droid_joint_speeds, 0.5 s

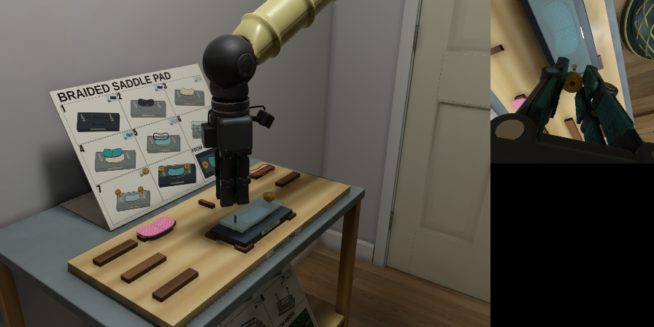R joints 121 52 43 126 92 62 -155, 584 -248 114, 0 -1 -100, -65 76 -1, 21. Torso joints 654. Camera 262 397 460, 39 -84 -37, -91 -41 0

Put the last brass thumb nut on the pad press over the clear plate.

[-0.08, -0.02, -0.04, -0.01, -0.11, -0.08, 0.05, 1.00, 0.000]
